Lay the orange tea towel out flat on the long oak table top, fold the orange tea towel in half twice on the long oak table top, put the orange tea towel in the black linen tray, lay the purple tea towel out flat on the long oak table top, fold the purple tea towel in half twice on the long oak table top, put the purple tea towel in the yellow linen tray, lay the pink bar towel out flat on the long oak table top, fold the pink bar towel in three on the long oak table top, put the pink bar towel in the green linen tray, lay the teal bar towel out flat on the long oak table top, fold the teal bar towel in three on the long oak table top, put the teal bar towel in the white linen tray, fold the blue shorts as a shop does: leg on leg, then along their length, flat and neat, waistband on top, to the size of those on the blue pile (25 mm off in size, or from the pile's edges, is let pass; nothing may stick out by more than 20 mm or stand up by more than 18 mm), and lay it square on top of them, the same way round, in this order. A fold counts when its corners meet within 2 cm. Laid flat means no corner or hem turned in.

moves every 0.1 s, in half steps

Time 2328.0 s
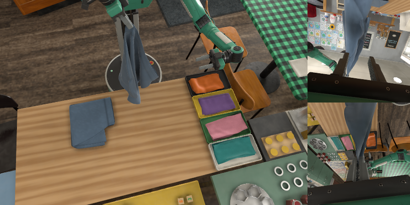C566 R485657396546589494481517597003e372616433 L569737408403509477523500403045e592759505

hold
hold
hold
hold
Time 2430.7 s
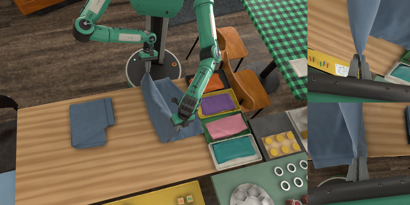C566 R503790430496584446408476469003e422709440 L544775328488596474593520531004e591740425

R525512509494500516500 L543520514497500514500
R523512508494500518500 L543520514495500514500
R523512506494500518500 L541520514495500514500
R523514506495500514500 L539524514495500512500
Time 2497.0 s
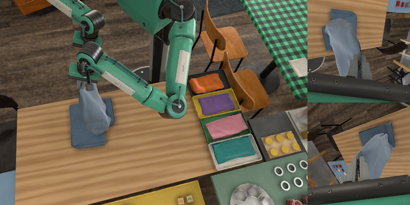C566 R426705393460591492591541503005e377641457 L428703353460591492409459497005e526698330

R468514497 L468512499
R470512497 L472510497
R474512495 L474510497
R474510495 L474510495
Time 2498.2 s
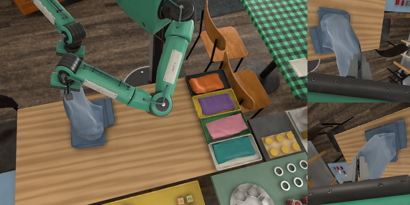C566 R406715389461592492592539503005e370647464 L408713349461592493408461497005e512700334

R470514497 L474514497500498498500
R470514495 L474512497
R470512495500498498500 L474512497
R472512495 L474514497500500500500
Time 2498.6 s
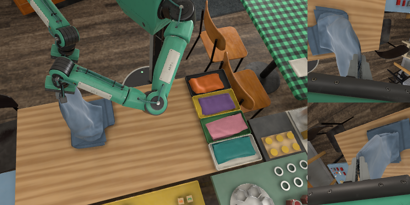C566 R399719387462592493592538504005e368650467 L402717347463592493407462496005e508701336

R474512495e495506506 L476514496
R486508499 L484506498
R498500502 L496500502
hold
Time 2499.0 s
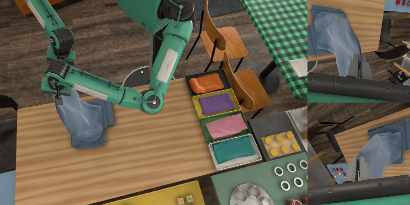C566 R396721387463593492593538505005e367651468 L398719347463593493407463496005e505701337

hold
L502496502
hold
hold
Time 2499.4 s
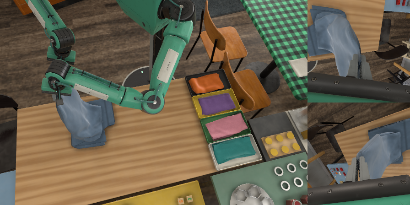C566 R396721387463592492593538505005e367651468 L399719346463593493407462496005e505701337

hold
hold
hold
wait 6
R490506499500500498500 L494504499500500498500
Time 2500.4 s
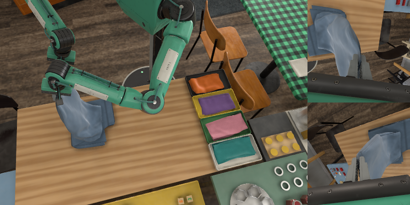C566 R396721387463593492593537505005e367651468 L399719346463593493407463495005e505701337

R480512496502498498500 L486512499500498498500
R474516495 L478516496500496498500
R474516497500498500500 L478516496
R476516498500496500500 L480514496502498500500
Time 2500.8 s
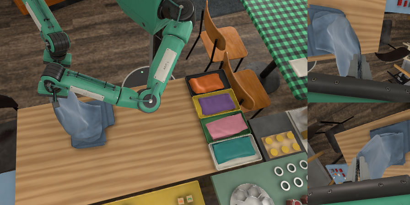C566 R390725385464593493593537507005e366653469 L394723345464593493407464493005e502702339

R478514496500496498500 L482514494502496500500
R478514494 L484516496
R478514494500498500500 L484516498500498500500
R476516496502496500500 L482516496500498498500
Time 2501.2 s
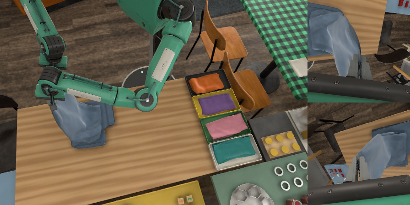C566 R385728383465593493593536509005e365656470 L390727344465593493407465491005e499703340

R476516496 L480514494500496498500
R476514496500498498500 L478516496
R476512496500498498500 L480516498500498500500
R476512496500496500500 L482516496502498500500
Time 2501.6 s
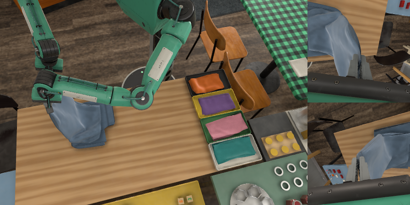C566 R379732382466594493593534512005e365659470 L385731342466594493407466489005e495703343

R480512498500496500500 L484514496502496498500
R488506499 L490508499
hold
R502496502500500500500
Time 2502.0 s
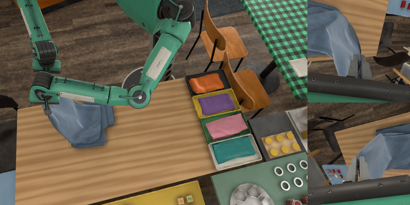C566 R377733381466594493593534513005e364660471 L383733342467594493407466487005e492703344

hold
hold
hold
R502498500
Re505496490
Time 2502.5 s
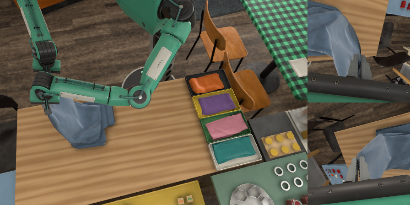C566 R377733381466594493593534513005e364660471 L383733342467594493407466487005e492703344

hold
R504496502500500500500
hold
R502498502
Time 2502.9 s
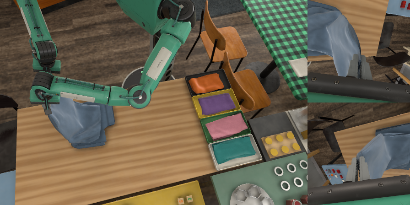C566 R377733381467594493593534513005e365659470 L383733342467594493407466487005e492703344

hold
hold
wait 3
R514486505 L514488503500502502500
R525476509500502502500 L523478506
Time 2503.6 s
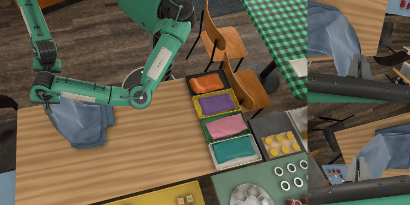C566 R378732382466594493593534513005e365658470 L384732342466594493407466488005e493703344

R533472511 L531472507
R533474509 L531472509498500500500
R531474509498502500500 L529472511498502502500
R529476509 L529474511
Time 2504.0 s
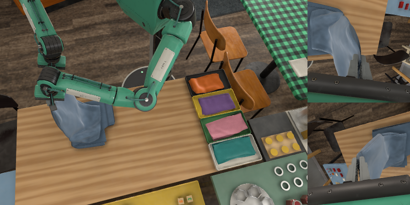C566 R385727383466594493593535511005e365656470 L390726344465593493407464489005e498703341

R529476511500502502500 L529474511500502500500
R529476511500502502500 L527474511500502500500
R531476509 L529472511500502502500
R531476507 L529474509
